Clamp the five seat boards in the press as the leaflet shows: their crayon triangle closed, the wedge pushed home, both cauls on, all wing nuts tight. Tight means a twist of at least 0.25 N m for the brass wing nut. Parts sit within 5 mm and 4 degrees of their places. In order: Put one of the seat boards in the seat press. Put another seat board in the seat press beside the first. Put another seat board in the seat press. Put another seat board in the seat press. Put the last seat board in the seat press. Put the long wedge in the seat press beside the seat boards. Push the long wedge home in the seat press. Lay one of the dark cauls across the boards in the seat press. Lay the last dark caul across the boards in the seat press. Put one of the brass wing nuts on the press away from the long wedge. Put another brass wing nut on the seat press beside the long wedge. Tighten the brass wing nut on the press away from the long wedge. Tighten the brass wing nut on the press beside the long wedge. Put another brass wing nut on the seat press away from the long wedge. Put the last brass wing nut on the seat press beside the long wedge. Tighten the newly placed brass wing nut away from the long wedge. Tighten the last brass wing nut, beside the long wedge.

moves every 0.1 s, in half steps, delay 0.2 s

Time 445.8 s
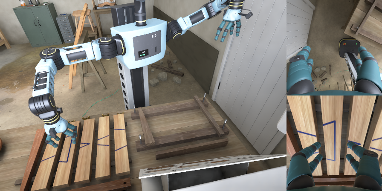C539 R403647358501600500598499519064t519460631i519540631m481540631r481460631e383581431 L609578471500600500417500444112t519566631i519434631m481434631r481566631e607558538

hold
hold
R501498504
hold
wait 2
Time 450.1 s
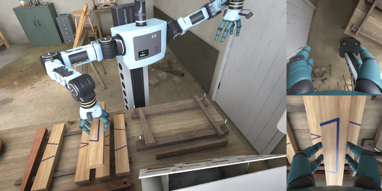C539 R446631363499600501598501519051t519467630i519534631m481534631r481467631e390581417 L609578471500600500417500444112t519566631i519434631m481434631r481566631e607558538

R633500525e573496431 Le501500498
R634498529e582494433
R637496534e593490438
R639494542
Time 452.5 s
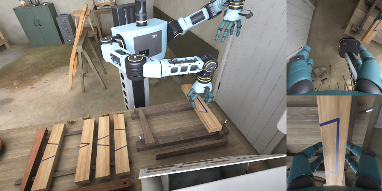C539 R563638405500600501598500519051t519467630i519534631m481534631r481467631e487582402 L610578471500600500417500444112t519566631i519434631m481434631r481566631e607558538

hold
hold
R494496500
hold
hold
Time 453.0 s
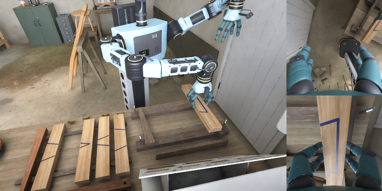C539 R563639405500600501598500519051t519467630i519534631m481534631r481467631e487582402 L610578471500600500417500444112t519566631i519434631m481434631r481566631e607558539

R496496501
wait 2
R496510501
R496526499
R496548499
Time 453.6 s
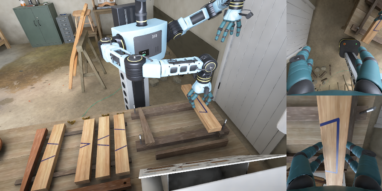C539 R563639405500600501598500519051t519467630i519534631m481534631r481467631e487582401 L610578471500600500417500444112t519566631i519434631m481434631r481566631e607558539

R498562499
R498566499
R499560496
R499546496
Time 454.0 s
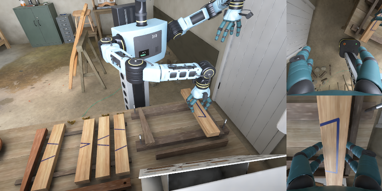C539 R563648404500600501598500519051t519467630i519534631m481534631r481467631e487586402 L610578471500600500417500444112t519566631i519434631m481434631r481566631e607558539

R498530494
R497514497
hold
hold
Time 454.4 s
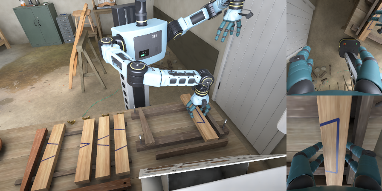C539 R563656403500600501598500519051t519467630i519534631m481534631r481467631e488591403 L610578471500600500417500444112t519566631i519434631m481434631r481566631e607558539

hold
R498498501
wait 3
R496500499499500498500t500525493i500460484m500460484r500539486
R494502500501500498500t500511498i500482496m500482496r500517496
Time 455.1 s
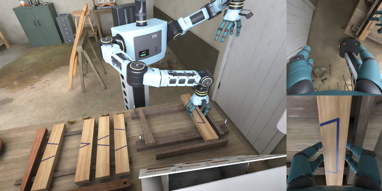C539 R563656403500600501598500519051t519467630i519534631m481534631r481467631e487591403 L610578471500600500417500444112t519566631i519434631m481434631r481566631e607558538

R494502502501500498500t500499500i500501500m500501500r500499500
R496502501501500498500t500497500i500503500m500503500r500497500
R496500501501500496500t500495500i500504500m500504500r500495500
R496498501502500491500
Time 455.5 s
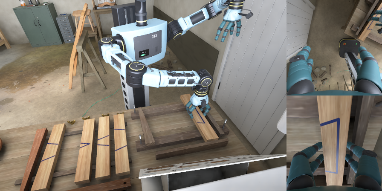C539 R563656403502600501598498519054t519466630i519536631m481536631r481465631e487591402 L610578471500600500417500444112t519566631i519434631m481434631r481566631e607558538

R494494500504500482500t500498500
R494490500505500474500t500499500
R498488499507500471500
R504488501505502474500
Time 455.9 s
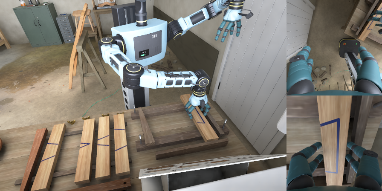C539 R563656403509600502598491519061t519462630i519539631m481539631r481462631e484592400 L610578471500600500417500444112t519566631i519434631m481434631r481566631e607558538

R516490504504502482500
R527494507
R532496510t500500501
R530498511t500501501
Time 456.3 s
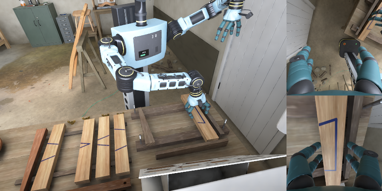C539 R565654403522597505596477518062t519461630i519539631m481539631r481460631e476593396 L610578471500600500417500444112t519566631i519434631m481434631r481566631e607558539

R517498508r500502500
hold
Rt500504500i500496500m500496500r500506500
Rt500509499i500488499m500488499r500514499
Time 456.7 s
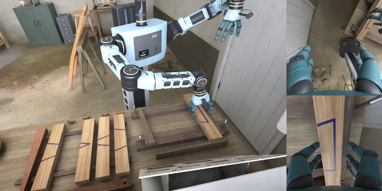C539 R569654405522597505596477518064t519458631i519539631m481539631r481458631e481594399 L610578471500600500417500444112t519566631i519434631m481434631r481566631e607558538

Rt500514498i500480497m500480497r500522497
R501496502t500512499i500485498m500485498r500518498
R498484501t500502500i500502500m500502500r500504500
R495464497t500495501i500515502m500515502r500495500
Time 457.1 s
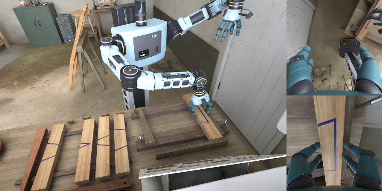C539 R568654405522597505596477518049t519461631i519527630m481527630r481462631e481594399 L609578471500600500417500444112t519566631i519434631m481434631r481566631e607558538

R491428498498502509500
R481400497496510518500i500510501m500510501e515440500
R440412493499536521500t500500499i500507500m500507500r500499500e486444485
R397446488500568516500t500501500e437460465
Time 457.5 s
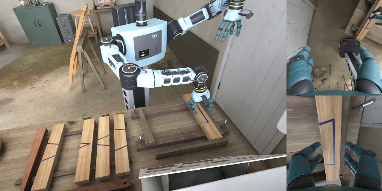C539 R568646404520598504596479517062t519458632i519536631m481536631r481459631e480591398 L610578471500600500417500444112t519566631i519434631m481434631r481566631e607558539

R367480481501592512500
R354496480502604508500
R348502480504612507500
R344504481505616505500
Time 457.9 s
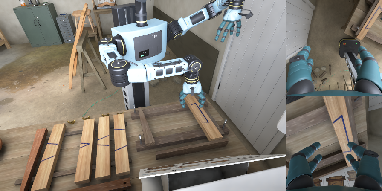C539 R551637402512599498596488477066t519459631i519541631m481541631r481459631e471583393 L610578471500600500417500444112t519566631i519434631m481434631r481566631e607558538

R345504477506618507500
R347504468506618507500e369496499
R351500459505620505500
R355496451505620505500
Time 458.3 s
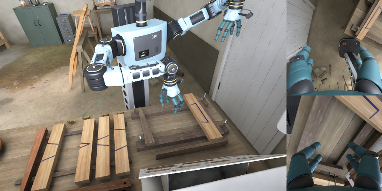C539 R524638399507600494558491419066t519459632i519541631m481541631r481459631e448584388 L610578471500600500417500444112t519566631i519434631m481434631r481566631e607559538

R362494445507622502500
R371496441507622502500
R377498439507620502500
R380500436504620501500
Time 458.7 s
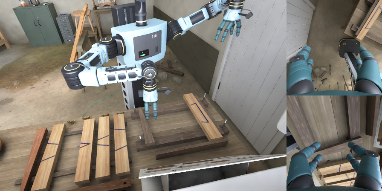C539 R500637390502600494489495401066t519459632i519541631m481541631r481459631e425583391 L610578471500600500417500444112t519566631i519434631m481434631r481566631e607558539

R377500433504620501500
R378502431504620499500
R390520434502608499500
R409540443502592499500
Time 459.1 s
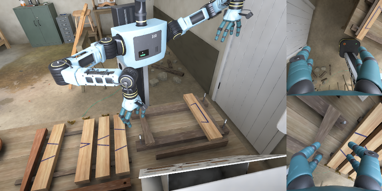C539 R479637378500600498425498434066t519459632i519541631m481541631r481459631e408583400 L610578471500600500417500444112t519566631i519434631m481434631r481566631e607558538

R440550462500560500500
R468548481500532500500
R488532495
R496516501
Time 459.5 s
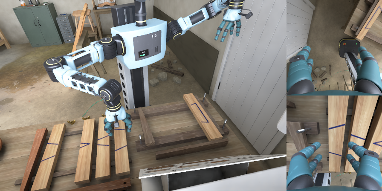C539 R465644368500600500402500479066t519459632i519541631m481541631r481459631e399583407 L609578471500600500417500444112t519566631i519434631m481434631r481566631e607558538

R499504502498500501500
hold
hold
hold
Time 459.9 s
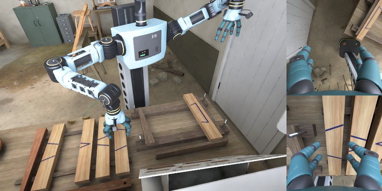C539 R464647368500600499402500481066t519459632i519541631m481541631r481459631e399584407 L609578471500600500417500444112t519566631i519434631m481434631r481566631e607558538

hold
R501498502
R502498501
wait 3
R499510502
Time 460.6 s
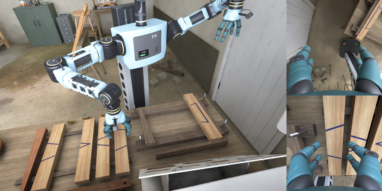C539 R465647368500600499402500481066t519459632i519541631m481541631r481459631e399584407 L609578471500600500417500444112t519566631i519434631m481434631r481566631e607558538

R499522502
R497540503502500499500
R495552505
R497554505
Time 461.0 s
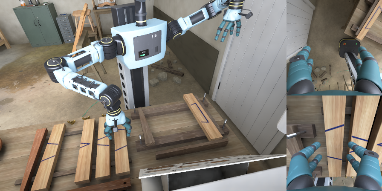C539 R465649368500600499402500481066t519459632i519541631m481541631r481459631e399584407 L609578471500600500417500444112t519566631i519434631m481434631r481566631e607558538

R499544504
R501534502
R501526502
R501516502
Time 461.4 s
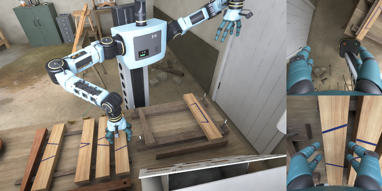C539 R464658368500600500402500481066t519459632i519541631m481541631r481459631e400586406 L609578471500600500417500444112t519566631i519434631m481434631r481566631e607558538

hold
hold
hold
Rt500505500i500494500m500494500r500507501
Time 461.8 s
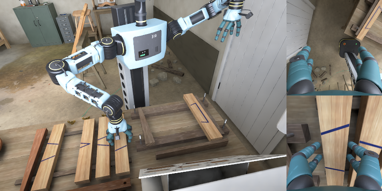C539 R465661369500600500402500481066t519459632i519541631m481541631r481459631e400587406 L609578471500600500417500444112t519566631i519434631m481434631r481566631e607558538

Rt500511500i500488500m500488500r500513501
Rt500511500
Rt500502499i500496499m500496499r500504499
Rt500511497i500479495m500479495r500520495
Rt500523493i500463487m500462487r500536487
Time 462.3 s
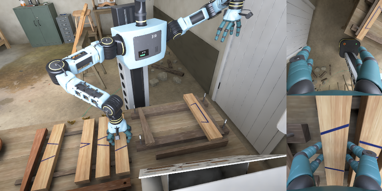C539 R465661369500600500402500481055t519465631i519536631m481536631r481465632e400587406 L609578471500600500417500444112t519566631i519434631m481434631r481566631e607558538

Rt500529491i500456482m500455482r500544481
hold
R501496502t500527492
R499484502r500542482
R496468501
R492438500
R485406498500498500500
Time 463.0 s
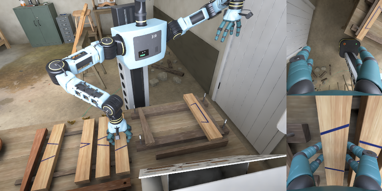C539 R465660369500600500402500481051t519467630i519534631m481534631r481467631e400586406 L609578471500600500417500444112t519566631i519434631m481434631r481566631e607558538

R484378500500492500500
R485366504500482500500
R511392518500460500500
R540430533500438500500e518490481
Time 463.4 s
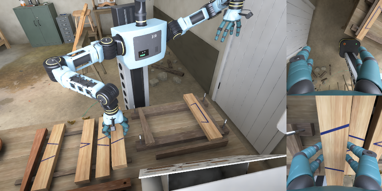C539 R462644368500600499402500479051t519467630i519534631m481534631r481467631e397584409 L609578471500600500417500444112t519566631i519434631m481434631r481566631e607558538

R566464545501422502500e531492469 Le499496498
R575482549501416502500
R578490552500416500500
R578494554502416499500
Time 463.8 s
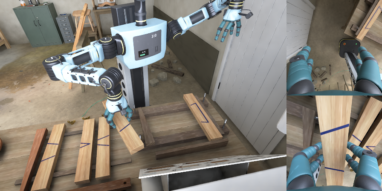C539 R469632374500600499417500444051t519467630i519534631m481534631r481467631e399581407 L609578471500600500417500444112t519566631i519434631m481434631r481566631e607558539

R579496549502416499500
R582500543500416500500
R582500536499418498500
R581498534499418498500e571498463
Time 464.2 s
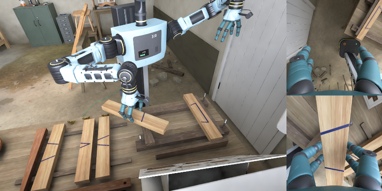C539 R483632383500600500457500410051t519467630i519534631m481534631r481467631e407582400 L609578471500600500417500444112t519566631i519434631m481434631r481566631e607558539

R578496535499418498500e572496467
R578496537500418500500e575496470
R578496537500418500500e580500475
R580496537500418500500e579500477
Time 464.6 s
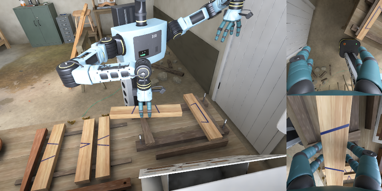C539 R497632389500600500507500400051t519467630i519534631m481534631r481467631e420582393 L610578471500600500417500444112t519566631i519434631m481434631r481566631e607558539

R583494532501416498500e584500482
R586494529501416498500e590498487
R587494525499416498500
R584496521499418498500
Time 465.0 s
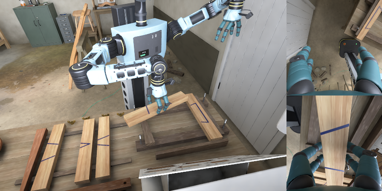C539 R512632395500600500556500417051t519467630i519534631m481534631r481467631e435582389 L610578471500600500417500444112t519566631i519434631m481434631r481566631e607558539

R584498521499418498500
R584500521499418498500
R584496521499418498500
R582496520499418498500
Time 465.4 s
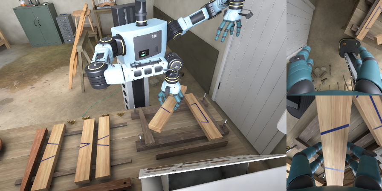C539 R529632399499600500593501462051t519467630i519534631m481534631r481467631e455582389 L610578471500600500417500444112t519566631i519434631m481434631r481566631e607558539

R577508519499424498500e577496519
R569524517499434498500
R546538511499456496500
R522540505499478498500
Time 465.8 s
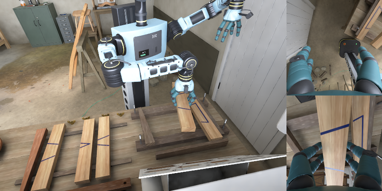C539 R542633401499600501600501504051t519467630i519534631m481534631r481467631e466582391 L610578471500600500417500444112t519566631i519434631m481434631r481566631e607558539

R504528501
hold
hold
R498498501498500499500
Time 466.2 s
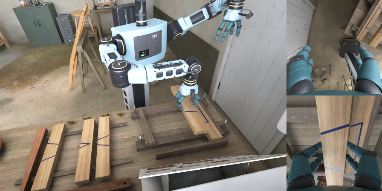C539 R547640402500600501598500519051t519467630i519534631m481534631r481467631e472584393 L610578471500600500417500444112t519566631i519434631m481434631r481566631e607558539

hold
R496496499499500498500
R496496499
hold
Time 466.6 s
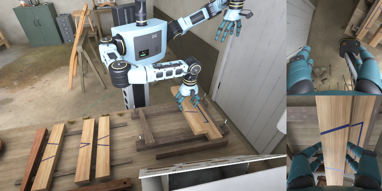C539 R547640402500600500598500519051t519467630i519534631m481534631r481467631e472585393 L610578471500600500417500444112t519566631i519434631m481434631r481566631e607558539

hold
hold
hold
R496496501
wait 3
R496508499
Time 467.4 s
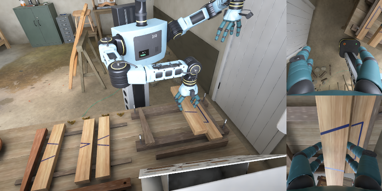C539 R547640402501600500598499519051t519467630i519534631m481534631r481467631e471585393 L610578471500600500417500444112t519566631i519434631m481434631r481566631e607558539

R493524498
R493546496
R495562495501500502500
R497566495
R497562497
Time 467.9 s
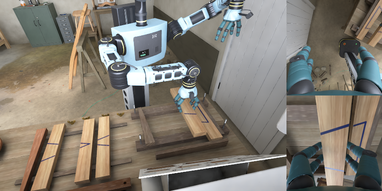C539 R546644402500600500598500519051t519467630i519534631m481534631r481467631e471587393 L610578471500600500417500444112t519566631i519434631m481434631r481566631e607558539

R499544496
R498526494
R499510496
R498502499
